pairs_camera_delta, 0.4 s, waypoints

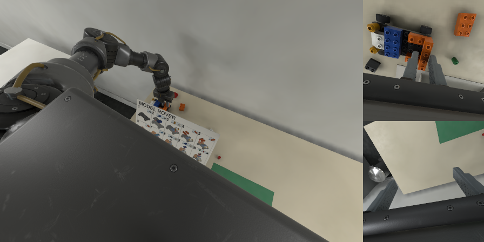R 568 182 221, 0 47 88, -85 -47 25, 110. L -98 -103 894, 0 47 88, 91 36 -19, 21. Base. Head 32 62. Camera 830, 0 -47 -88

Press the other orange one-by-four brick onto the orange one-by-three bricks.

R: position x=+0 y=+0 z=+0 | L: position x=-80 y=-33 z=-8 rotation rx=-0.1 ry=-7.6 rz=-14.4 grip=+38 | base forward=+0 left=+0 turn_left=+0.0 | head pan=-0.7 tilt=+0.0
